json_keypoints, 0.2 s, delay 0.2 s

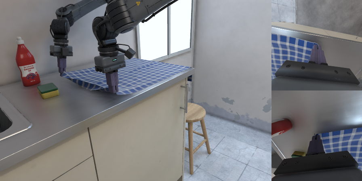R 465 -22 956, 13 13 -98, -71 -68 -18, 3. L 177 272 955, 0 0 -100, 71 70 0, 2. Base. Camera 87 907 1203, 2 -93 -38, -100 1 -7
{"right": {"points": [449.3, -38.1, 1073.9, 472.9, -14.5, 958.1, 456.7, -30.1, 953.9]}, "left": {"points": [177.5, 271.5, 1075.1, 185.1, 279.8, 955.1, 169.2, 263.9, 955.1]}, "base": [0.0, 0.0, 0.000]}

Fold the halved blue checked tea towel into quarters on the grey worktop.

{"right": {"points": [462.5, -24.8, 1048.6, 496.2, 7.7, 937.4, 479.0, -9.0, 930.1]}, "left": {"points": [200.4, 293.9, 1049.7, 207.4, 301.6, 929.7, 193.2, 287.5, 929.7]}}
